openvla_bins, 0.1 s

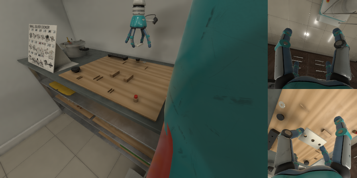R 22 -258 510, 0 79 61, -59 50 -64, 64, tips 0 -38 123, 76 0 122, 0 39 123, -85 0 118. L -344 255 -95, 0 79 61, 87 -31 40, 126, tips 0 73 123, 73 0 123, 0 -73 123, -73 0 123. Base. Head -60 38. Camera 294, 0 -79 -62

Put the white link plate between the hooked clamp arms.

129 127 129 128 126 126 99 128 128 128 128 128 128 128 128 128 128 128 128 128 128 128 128 128 128 255 128 128 128 128 128 128 128 128 128 128 128 128 128 128 128 128 128
